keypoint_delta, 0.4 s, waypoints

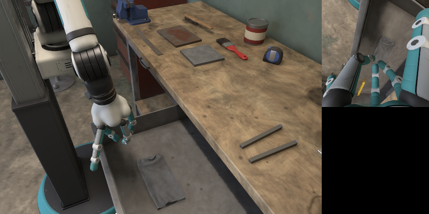R -128 519 498, 13 99 3, 98 -13 -17, 13, tips 0 -14 147, 113 -37 129, 9 11 147, -8 12 147, -113 -36 129. Camera 702, -2 63 77, 100 3 0

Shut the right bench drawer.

R420505418535496503517492519t500506497i499501501m496495497r503495497l502500503
